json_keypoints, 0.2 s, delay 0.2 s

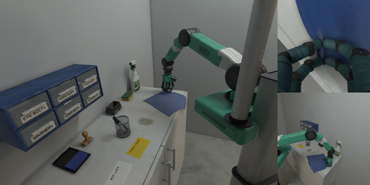R 656 49 13, 0 0 -100, -30 95 0, 0, tips 18 -9 143, 18 7 142, -18 8 143, -18 -8 143. Camera -397 626 598, 86 -26 -44, -33 -94 -9
{"arm": {"points": [656.0, 49.0, 133.5, 659.2, 39.7, 13.5, 653.2, 58.8, 13.5], "thumb": [18.3, -8.8, 143.1], "index": [18.4, 6.7, 142.4], "middle": [-18.4, 8.4, 143.0], "ring": [-18.4, -7.6, 142.5]}}

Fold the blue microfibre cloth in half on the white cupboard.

{"arm": {"points": [654.8, 55.2, 147.7, 658.9, 43.1, 28.0, 652.9, 62.1, 27.5], "thumb": [18.3, 14.3, 130.5], "index": [18.4, -24.3, 122.6], "middle": [-18.4, -24.7, 121.6], "ring": [-18.4, 24.4, 122.0]}}
